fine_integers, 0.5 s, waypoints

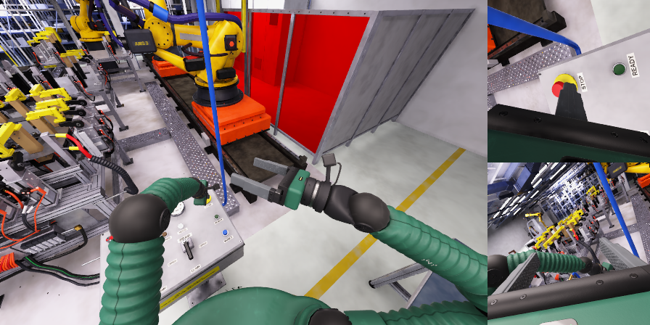R 398 -81 1438, 64 76 -7, 71 -63 -33, 110. L 633 87 1022, 43 -8 -90, -88 18 -44, 0. Camera 114 -17 1746, 71 -13 -69, -18 -98 0
39845,-8073,143843,-17953,-4897,-14307,11000,63339,8652,102151,-17790,21764,-4957,0

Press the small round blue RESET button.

39906,-8086,143814,-17971,-4898,-14312,11000,50393,2932,100372,-16191,23664,-4882,0
